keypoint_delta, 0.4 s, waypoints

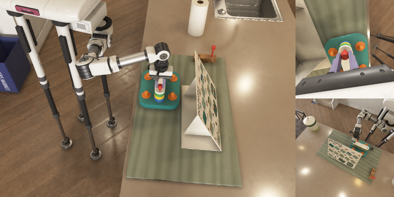R 73 1071 1011, 0 100 0, -100 0 8, 23. Base. Camera 1226, 1 76 65, 100 -1 0

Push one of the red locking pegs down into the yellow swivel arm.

R500510500496501500504501500 B500500500
